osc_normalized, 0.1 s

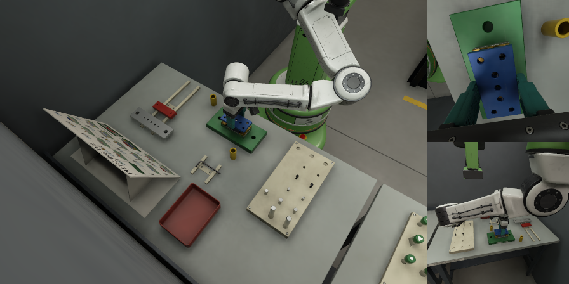R 601 2 81, 0 0 -100, 100 1 0, 56. Base. Camera 1148 389 993, -39 -37 -85, -61 79 -6

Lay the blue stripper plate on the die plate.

[0.002, -0.001, -0.011, 0.000, 0.000, 0.000, 0.11, 0.000, 0.000, 0.000]
